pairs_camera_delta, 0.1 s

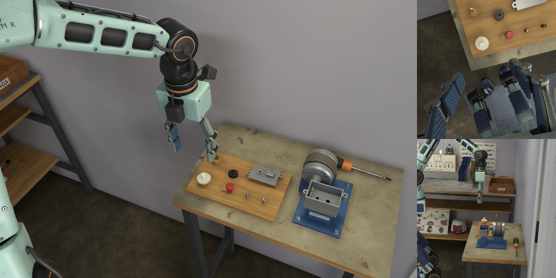R -35 22 827, 9 69 71, 90 25 -36, 80. Base. Camera 773, -8 -70 -71

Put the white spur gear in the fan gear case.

position x=+9 y=+15 z=+32 grip=-33 | base forward=+0 left=+0 turn_left=+0.0
